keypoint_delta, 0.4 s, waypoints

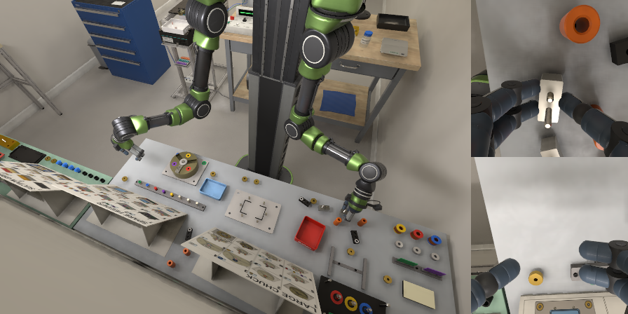R -532 859 630, 0 100 1, 94 0 -35, 50, tips 0 -34 131, 12 33 132, -12 33 132. L 431 930 358, 0 100 0, -44 0 -90, 15, tips 0 17 145, 12 -15 147, -12 -15 147. Base. Camera 1808, -4 81 58, 100 4 0

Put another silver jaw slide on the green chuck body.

R500500500495500502504500499t500500500i500500500m500501500 L499449500506500512493500486t500486495i500511496m500511496 B500500500
